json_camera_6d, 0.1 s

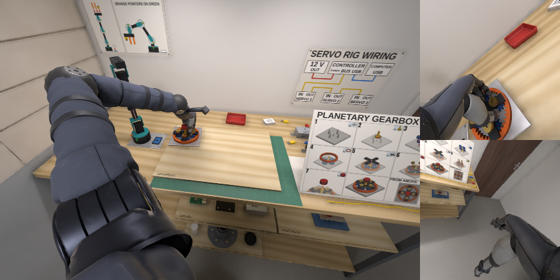R 534 354 12, 0 77 64, 79 -40 47, 96, tips 15 -12 123, 21 106 124, 4 106 125, -13 107 122, -28 104 102. L -88 -49 828, 0 76 64, -17 63 -75, 23, tips 16 -20 124, 15 -73 126, 7 -43 73, -10 -40 65, -21 -39 59. Base. Head 52 40. Camera 547, 0 -77 -64
{"right": {"position": [0.534, 0.354, 0.012], "rotation": [-0.617, -0.505, 0.603, 0.787, -0.396, 0.474], "gripper": 0.096, "thumb": [0.015, -0.012, 0.123], "index": [0.021, 0.106, 0.124], "middle": [0.004, 0.106, 0.125], "ring": [-0.013, 0.107, 0.122], "little": [-0.028, 0.104, 0.102]}, "left": {"position": [-0.088, -0.049, 0.828], "rotation": [0.985, 0.112, -0.129, -0.171, 0.635, -0.754], "gripper": 0.023, "thumb": [0.016, -0.020, 0.124], "index": [0.015, -0.073, 0.126], "middle": [0.007, -0.043, 0.073], "ring": [-0.010, -0.040, 0.065], "little": [-0.021, -0.039, 0.059]}, "base": [0.000, 0.000, 0.000], "head": [0.905, 0.696]}

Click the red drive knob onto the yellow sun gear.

{"right": {"position": [0.534, 0.353, 0.012], "rotation": [-0.617, -0.504, 0.604, 0.787, -0.396, 0.474], "gripper": 0.096, "thumb": [0.015, -0.012, 0.123], "index": [0.021, 0.106, 0.124], "middle": [0.004, 0.106, 0.125], "ring": [-0.013, 0.107, 0.122], "little": [-0.028, 0.104, 0.102]}, "left": {"position": [-0.088, -0.048, 0.829], "rotation": [0.985, 0.111, -0.130, -0.171, 0.633, -0.755], "gripper": 0.023, "thumb": [0.015, -0.021, 0.124], "index": [0.015, -0.073, 0.125], "middle": [0.006, -0.043, 0.074], "ring": [-0.010, -0.040, 0.068], "little": [-0.021, -0.039, 0.059]}, "base": [0.000, 0.000, 0.000], "head": [0.905, 0.696]}
